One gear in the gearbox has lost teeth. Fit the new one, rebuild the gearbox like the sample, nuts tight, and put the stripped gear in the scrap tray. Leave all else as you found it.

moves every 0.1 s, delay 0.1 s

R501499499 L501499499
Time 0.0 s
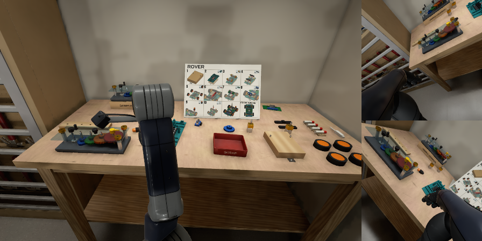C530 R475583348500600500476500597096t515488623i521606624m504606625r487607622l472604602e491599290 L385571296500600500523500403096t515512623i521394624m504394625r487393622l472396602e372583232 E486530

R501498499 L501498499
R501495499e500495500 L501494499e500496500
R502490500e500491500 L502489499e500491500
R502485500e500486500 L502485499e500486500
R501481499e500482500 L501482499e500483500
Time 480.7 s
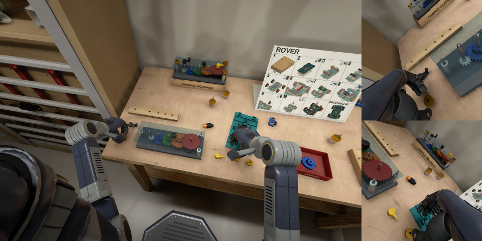C555 R554651321500600500486500599034t515523624i523571625m506571625r490540566l479539560e554632226 L433663344500600500478500402034t515477625i524429625m506428626r490460566l479461560e454632250 E512555

R512519495
R504517498
R500516499
R499514499
R500511498
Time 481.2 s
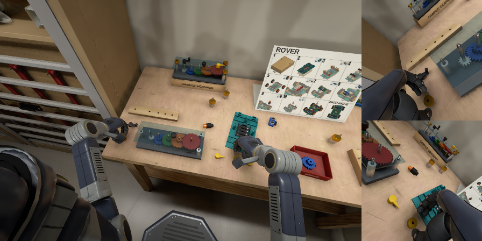C555 R557660320500600500486500599034t515523624i523571625m506571625r490540566l479539560e556631221 L433663344500600500478500402034t515477625i524429625m506428626r490460566l479461560e454632250 E512555

R500508498
hold
hold
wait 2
R500501499
R500502499
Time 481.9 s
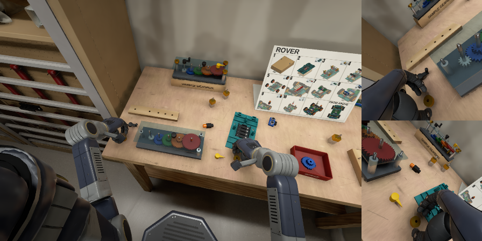C555 R557662320500600500486500599034t515523624i523571625m506571625r490540566l479539560e557631219 L433663344500600500478500402034t515477625i524429625m506428626r490460566l479461560e454632250 E512555

R500503500
R500504500
R500505499
R500506499
R500505499
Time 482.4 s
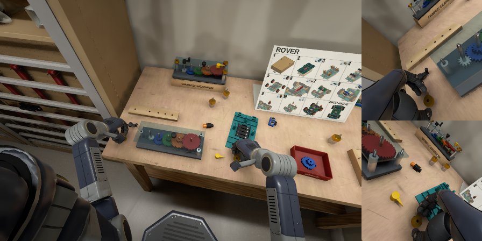C555 R557665320500600500486500599034t515523624i523571625m506571625r490540566l479539560e557631219 L433663344500600500478500402034t515477625i524429625m506428626r490460566l479461560e454632250 E512555

R500504499e505500499
R500504499
R500503499
hold
hold
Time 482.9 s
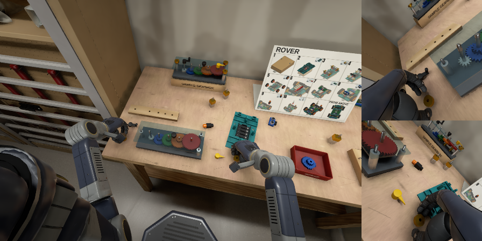C555 R557667320500600500486500599034t515523624i523571625m506571625r490540566l479539560e559630218 L433663344500600500478500402034t515477625i524429625m506428626r490460566l479461560e454632250 E512555

R500500500
hold
Rt500503500i500496500m500496500
Rt500504500m500495500
Ri500495500m500495500
Rt500503500i500495500m500495500
Rt500503500i500495500m500496500
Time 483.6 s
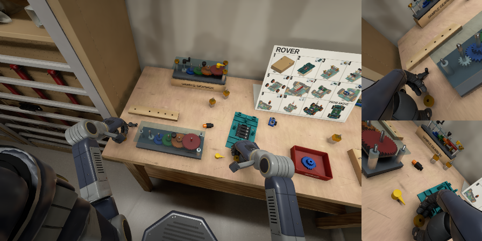C555 R557667320500600500486500599025t515526624i523567625m506566625r490540566l479539560e559631218 L433663344500600500478500402034t515477625i524429625m506428626r490460566l479461560e454632250 E512555

hold
Rt500503500m500499500
Rt500506499i500497499m500497499r500500499l500500499
Rt501513496i499493498m500493497r500500497l500500497
Rt502520493i499490496m500489495
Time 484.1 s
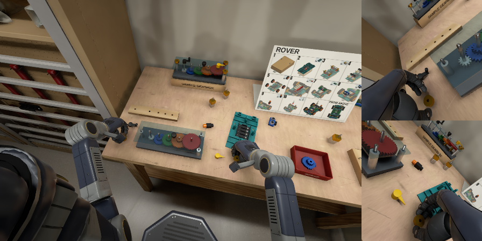C555 R557667320500600500486500599019t515529624i524563625m506563625r490540565l479539559e559631219 L433663344500600500478500402034t515477625i524429625m506428626r490460566l479461560e454632250 E512555

Rt501512496i499494498m500493497r500500497l501500497
R500499499t501512497i499493498m500492497r500500497l501501497
R500498499r500500497
R500496499r500500497l500500498
R500494499t501514496r500500497l500500498
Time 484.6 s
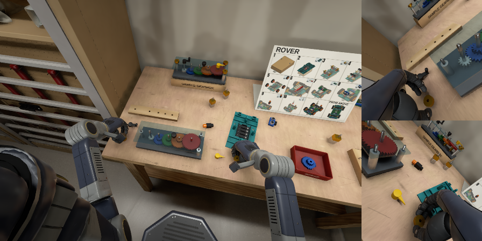C555 R557666320500600500486500599018t515529624i524562625m507562625r490540560l479540554e559631218 L433663344500600500478500402034t515477625i524429625m506428626r490460566l479461560e454632250 E512555

R500493499
R500492499r500501497l500501498
R499492499
R499492498
R500493499r499501499l500501499
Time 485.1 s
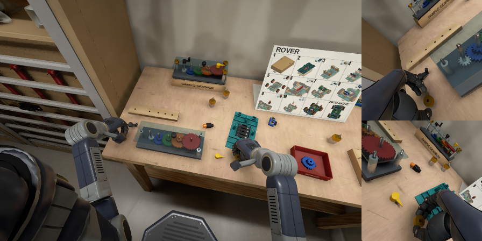C555 R557663320500600500486500599018t515529624i524562625m507562625r490541557l479541552e558631219 L433663344500600500478500402034t515477625i524429625m506428626r490460566l479461560e454632250 E512555

R500494500
R500495499
R500497499r500502499
hold
hold
R498495500500497500500
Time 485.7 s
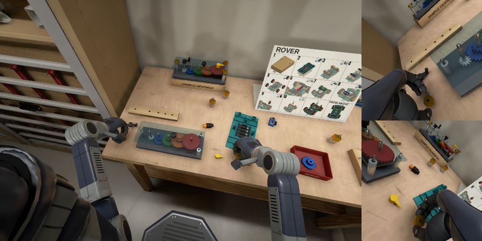C555 R557661320500600500486500599018t515529624i524562625m507562625r490543556l479542551e557631220 L433663344500600500478500402034t515477625i524429625m506428626r490460566l479461560e454632250 E512555

R496489501500493500500
R495483502500490500500
R494479503500488500500
R492478504500486500500
R490479505500484500500
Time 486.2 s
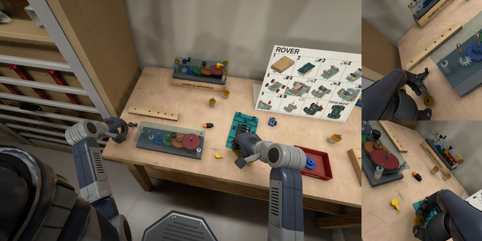C555 R554653321500600500469500595018t515529624i524562625m507562625r490543556l479542551e551632230 L433663344500600500478500402034t515477625i524429625m506428626r490460566l479461560e454632250 E512555

R489485506500484500500
R488492507500484500500
R486495507500484500500
R485494507500484500500
R486494507500484500500
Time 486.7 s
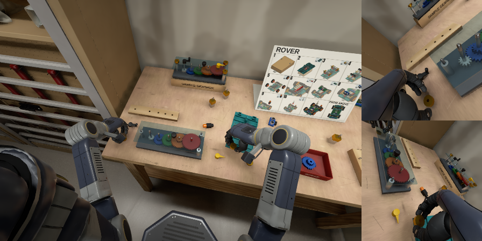C555 R547647325500600501441500581018t515529624i524562625m507562625r490543556l479542551e543631243 L433663344500600500478500402034t515477625i524429625m506428626r490460566l479461560e454632250 E512555

R486495507500484500500
R486495507500483500500
R486495507500483500500
R486495507500484500500
R486495507500484500500e492491521
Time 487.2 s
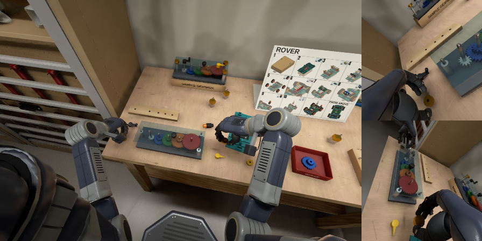C555 R539644330500600500419500558018t515529624i524562625m507562625r490543556l479542551e539628255 L433663344500600500478500402034t515477625i524429625m506428626r490460566l479461560e454632250 E512555

R486495507500484500500
R486495507500484500500
R487495507500484500500
R486494508500484500500
R486494508500484500500
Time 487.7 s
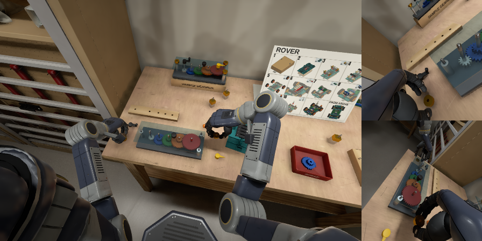C555 R531642334500600500405500530018t515529624i524562625m507562625r490543556l479542551e537623266 L433663344500600500478500402034t515477625i524429625m506428626r490460566l479461560e454632250 E512555

R487495507500484500500
R487498507500485501500t502514496i499495499m499493498
R487501507500486501500t502515496i499494499
R488502507500486500500t502517495i499493498m499491497
R489502506501487500500t501519494i499491497m499490496
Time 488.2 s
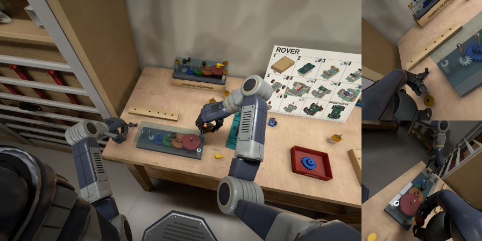C555 R523641339500600500400500500018t516530624i524562626m506563625r490543556l479542551e536617275 L433663343500600500478500402034t515477625i524429625m506428626r490460566l479461560e454632250 E512555

R491501504501490500500i499490497
R494500503500493500500t501516495i499493497m500491496
Rt500512496i499494498m500493497
Ri499495498
R500500499t500513496m500493497
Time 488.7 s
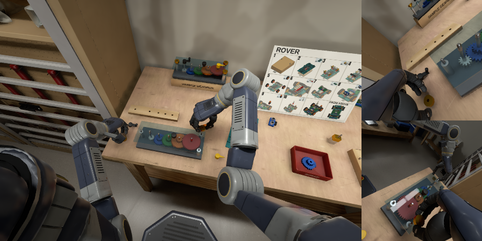C555 R520642341500600500401500486017t516530624i524562625m506562625r490543556l479542551e536615278 L433663343500600500478500402034t515477625i524429625m506428626r490460566l479461560e454632250 E512555

hold
hold
R501500499
R501502498
R501503498
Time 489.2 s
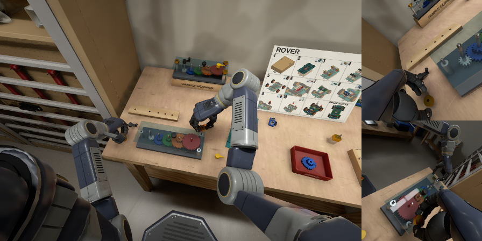C555 R520642341500600500401500486017t516530624i524562625m506563625r490543556l479542551e536615278 L433663343500600500478500402034t515477625i524429625m506428626r490460566l479461560e454632250 E512555

R501504499
R500505499
R500506498
R500505498
R501504499
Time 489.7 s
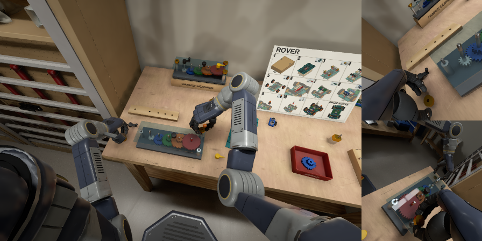C555 R519645341500600500401500486017t516530624i524562625m506563625r490543556l479542551e537616277 L433663343500600500478500402034t515477625i524429625m506428626r490460566l479461560e454632250 E512555

R501504499
R501503499
hold
hold
R500500498
hold
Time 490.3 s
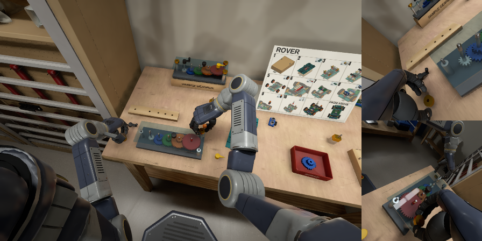C555 R520647341500600500401500486017t516530624i524562625m506563625r490543556l479542551e537616277 L433663343500600500478500402034t515477625i524429625m506428626r490460566l479461560e454632250 E512555

R500501498
R500501498
R500501499
R500501499
R501502499
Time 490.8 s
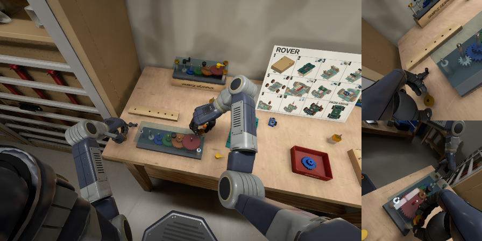C555 R519648341500600500401500486017t516530624i524562625m506563625r490543556l479542551e537617276 L433663343500600500478500402034t515477625i524429625m506428626r490460566l479461560e454632250 E512555

R501502499
hold
hold
R500500499
R500501499
R500502498
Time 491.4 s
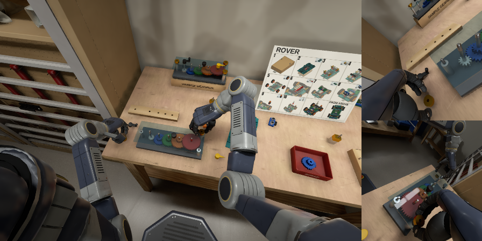C555 R519649341500600500401500486017t516530624i524562625m506563625r490543556l479542551e537617276 L433663343500600500478500402034t515477625i524429625m506428626r490460566l479461560e454632250 E512555

hold
R500500499
Rt500515496i499494499m500492497
Rt500514496i499495499
hold
R500499499500501500500m500493497
R500499499500508500500
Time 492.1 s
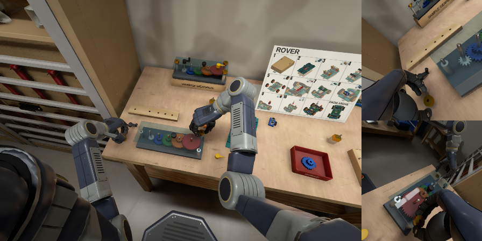C555 R519650341500600500401500487017t516529624i524561625m506562625r490543556l479542551e537617276 L433663343500600500478500402034t515477625i524429625m506428626r490460566l479461560e454632250 E512555

R500499499500518500500e493507487
R500500499501529500500
R499500499501537500500
R500500499500540500500t501515496m500492497
R500500499500540500500t502518494i498494498m499491496
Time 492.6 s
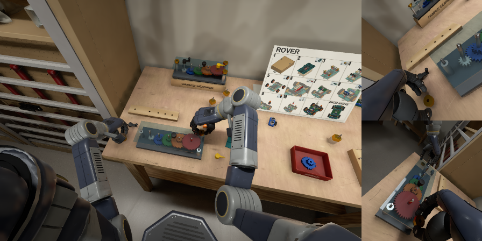C555 R519650341500600500407500536017t515529624i524561625m506562625r490543556l479542551e534624262 L433663344500600500478500402034t515477625i524429625m506428626r490460566l479461560e454632250 E512555

R500500499500540500500t503520494i498493498m499490496
R500500499500540500500t503521493m499489495
R501500499500541500500e499507474
R501500499500541500500t502520493
R501500499500540500500
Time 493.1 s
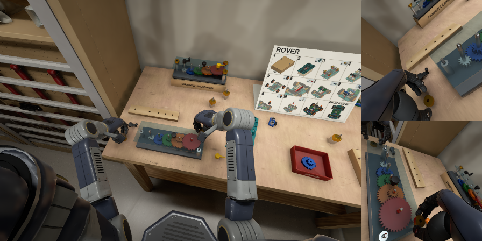C555 R520649341500600500459500591017t515530624i523561625m506562625r490543556l479542551e535629247 L433663344500600500478500402034t515477625i524429625m506428626r490460566l479461560e454632250 E512555

R501500499500540500500t502518494m500490496
R501500499500541500500
R501500499500541500500
R501500499500541499500
R501500499500541499500t501517494e472487511
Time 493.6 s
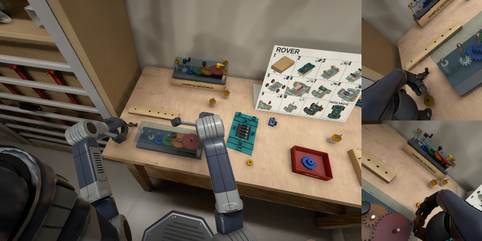C555 R520649341500600500535500594017t516530624i523562625m506562625r490543556l479542551e528627246 L433663344500600500478500402034t515477625i524429625m506428626r490460566l479461560e454632250 E512555

R501500499500541500500t500515496i499494498m500491497
R501500499500541500500t500513496i499495498m500493497
R501500499500541500500t500515496i499494498m500491497
R501500499500539500500t501516495i499493498m500491496
R501500499500532500500t502519494i499492498m499489496
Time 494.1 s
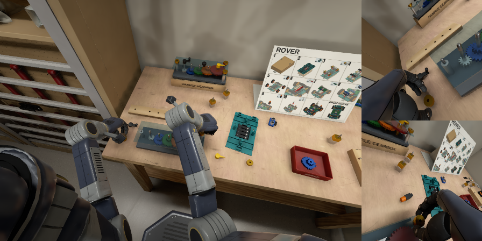C555 R520650341500600500591499541017t515530624i523562625m507563625r490543556l479542551e513617257 L433663344500600500478500402034t515477625i524429625m506428626r490460566l479461560e454632250 E512555

R501500499500523500500t501513496i499495499m499492497
R501500499500512500500t501514496
Rt501512497i499496499
Rt501511497m500493497
Rt501513497m500492497
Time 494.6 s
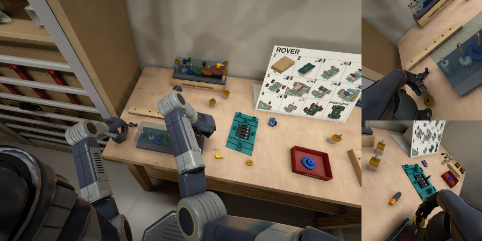C555 R520650341501600500599499514018t515530624i523562625m506563625r490543556l479542551e511613262 L433663344500600500478500402034t515477625i524429625m506428626r490460566l479461560e454632250 E512555

Rt501510497i499496499m500494498
Rt500504499i500499499m500498499
Rt500499500i500501500m500501500
Rt500498500i500502500m500502500
Rt500497500i500504500m500503500
Rt500496500i500505500m500504500
Rt500494500i500508500m500506500r500498504l500500503
Rt500496500i500506500m500505500r500499503l500499503
Rt500498500i500503500r500498507l501498506
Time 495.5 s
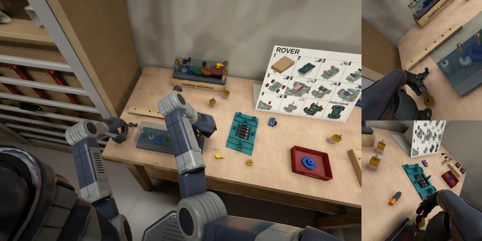C555 R520650341501600500599499514031t515523624i524570625m506569625r490542558l478541552e511613262 L433663344500600500478500402034t515477625i524429625m506428626r490460566l479461560e454632250 E512555

Rr500499504l500499504
R500499499500498501500r500500504
R500499499500489501500r500500502l500500502
R501499499500478500500r500500502
R501499498500465500500e516521475
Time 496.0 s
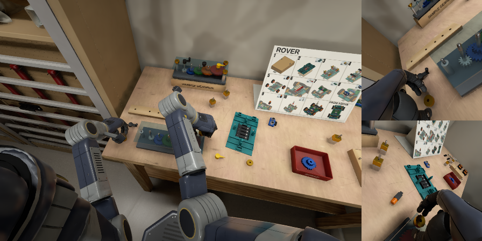C555 R520650341500600500597500526034t515522624i524571625m506571625r490541564l478540558e513616258 L433663343500600500478500402034t515477625i524429625m506428626r490460566l479461560e454632250 E512555

R501500498500454500500r500500501l500500501
R501499498501450500500r500499501
R501499499501449500500l500499501
R501500499500449500500
R501500499500450500500
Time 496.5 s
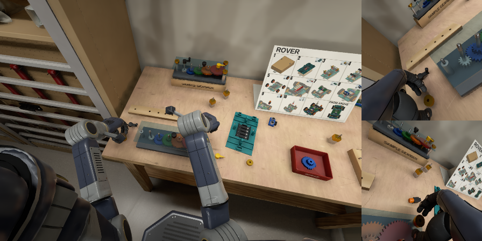C555 R520650342501600500540500592034t515522624i524571625m506571625r490540566l478539559e529628245 L433663344500600500478500402034t515477625i524429625m506428626r490460566l479461560e454632250 E512555

R500499499500450501500
R500499499500449501500
R501500500500449501500e500496518
R501500500499449501500
R500499500500449501500
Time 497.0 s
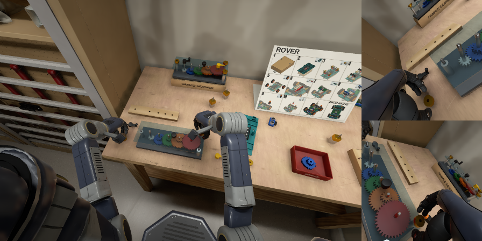C555 R520650341501600500447500585034t515522624i524571625m506571625r490540566l478539560e534628252 L433663344500600500478500402034t515477625i524429625m506428626r490460566l479461560e454632250 E512555

R501499500500449500500
R501500499500449500500
R501499499500451501500
R501498499500460501500e504481535
R501499499500472500500
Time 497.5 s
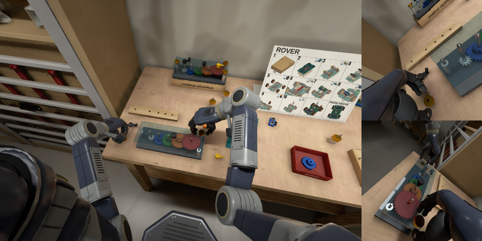C555 R519650341500600500400500506034t515522624i524571625m506571625r490540566l478539560e536619273 L433663343500600500478500402034t515477625i524429625m506428626r490460566l479461560e454632250 E512555

R501499499500485500500
hold
hold
hold
Rt500504500i500495500m500495500
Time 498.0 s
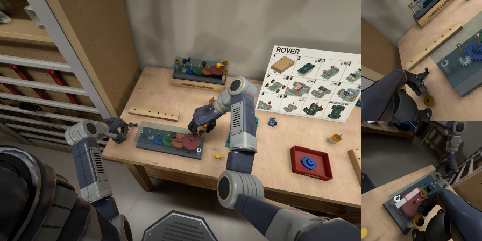C555 R520649341500600500401500486034t515522624i524571625m506571625r490540566l478539560e536617276 L433663343500600500478500402034t515477625i524429625m506428626r490460566l479461560e454632250 E512555

hold
Rt500504500i500495500m500495500
Rt500504500i500495500m500495500
hold
Rt500504500
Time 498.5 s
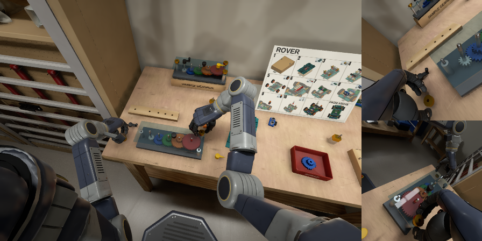C555 R520650341500600500401500486021t515528624i524564626m506564626r490540566l478539560e536617276 L433663343500600500478500402034t515477625i524429625m506428626r490460566l479461560e454632250 E512555

Rt500501500
Rt501508498i499495499m500496498r500500499l501500499
Rt501516495i499491497m500492496r500500497l501500497
Rt502520493i498489496m500490495
R500500499500505500500r500500497l501500497
R500499498500513500500t501519494i498489497m499490497r500500497l501501497
R500499498500523500500m499490497
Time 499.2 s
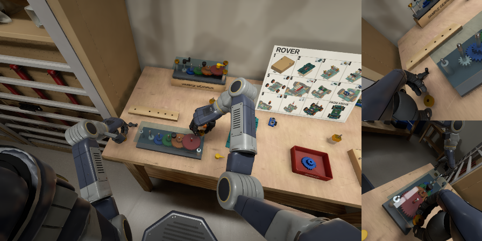C555 R520650341500600500400500496017t515530624i524562625m506562625r490540562l479539555e536618274 L433663343500600500478500402034t515477625i524429625m506428626r490460566l479461560e454632250 E512555

R500500498500533500500r500500497l500500498
R500500499500538500500t504520494r500501497l500500498
R500500499500540500500
R500500499500541500500t505518495i499491497m500492497r500501498l500501498e496513466
R500500499500541500500t504517495i499492497
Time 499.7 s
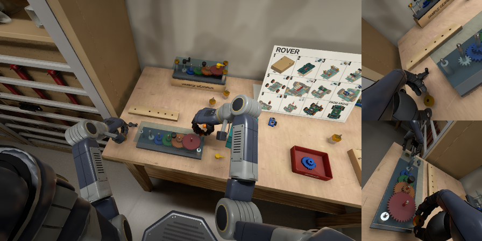C555 R520650341500600500422500563017t514530624i524562625m506561625r490541558l479540552e534626257 L433663344500600500478500402034t515477625i524429625m506428626r490460566l479461560e454632250 E512555

R500500499500540499500t504516495m500493497r499501499l500501499
R500500498500540499500t504515496i498493498r499501499l500501499
R499500499501540500500m500494498
R499501499501541500500t504516495i498492497m500493497r500501499
R499501499500541500500r500502499l500501500e488498494
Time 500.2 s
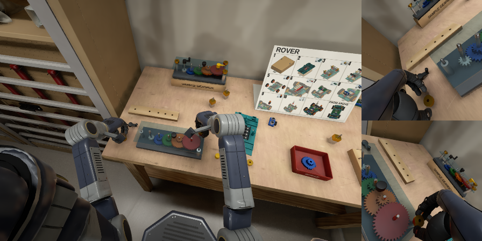C555 R520650342500600501489499599017t514530624i524562625m506561625r490542556l478541551e534629245 L433663344500600500478500402034t515477625i524429625m506428626r490460566l479461560e454632250 E512555

R499501499499540500500t504515496m500494498
R499501500500540500500t504517494i498491497m500493497
R499501500500541499500t504520494i498490497m500492497
R499500499499541500500t505521493
R499500500499541500500
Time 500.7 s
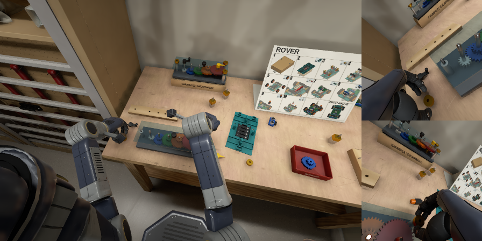C555 R520650342500600501562500578016t514530624i524561625m506561625r490543556l478542551e523625248 L433663344500600500478500402034t515477625i524429625m506428626r490460566l479461560e454632250 E512555

R499501500499541500500
R500500499500541500500t505519494i498491497
R500500500500536499500e476475524
R500500500499528499500
R500500500499518500500t505517495i498492498m500493497
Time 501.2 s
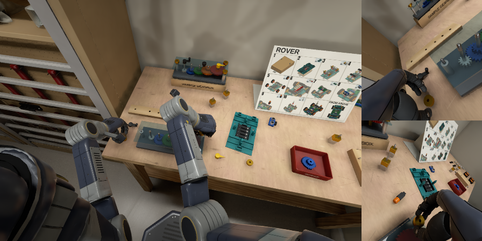C555 R520650341501600501598499520016t514530624i524561625m506561625r490543556l478542551e511614260 L433663344500600500478500402034t515477625i524429625m506428626r490460566l479461560e454632250 E512555

hold
Rt505516495m500493497
Rt505515495m500494497
Rt505514496i499493497
Rt502507499i499496499m500497499
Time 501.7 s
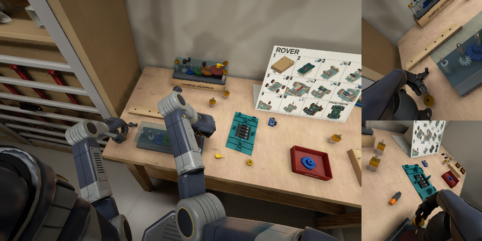C555 R520650341501600501599499514018t514529624i524562626m505562625r490543556l478542551e510612261 L433663344500600500478500402034t515477625i524429625m506428626r490460566l479461560e454632250 E512555

Rt499500500i500500501m500500501
Rt500499500i500502500m500501500
Rt500498500i500503500m500503500
Rt501497500i500504500m500504500
Rt501493500i500508500m500508500r500499502l500499501
Rt501495500m501507500r500498505l501498505
Rr500499504l500499503
